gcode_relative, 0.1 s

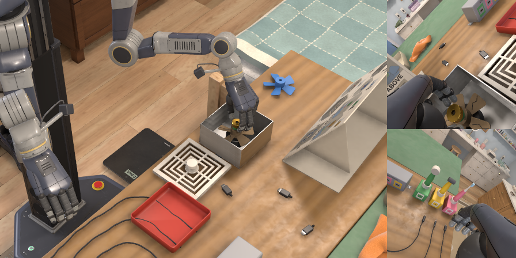R 385 -356 304, 0 0 -100, 96 -29 0, 62, tips 14 8 125, 21 85 125, 4 86 125, -12 86 122, -28 88 109. L 468 265 87, 0 0 -100, -93 38 0, 38, tips 14 -20 124, 24 -73 125, 6 -74 125, -10 -40 66, -22 -39 60. Base. Camera 1098 -906 1465, -38 57 -73, 82 58 2

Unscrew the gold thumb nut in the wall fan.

T1 G91 G1 X0.0 Y0.0 Z0.0 A0.0 B0.0 C0.0 S62.3
T2 G91 G1 X0.5 Y-0.5 Z-0.2 A-0.2 B0.0 C-11.7 S38.4
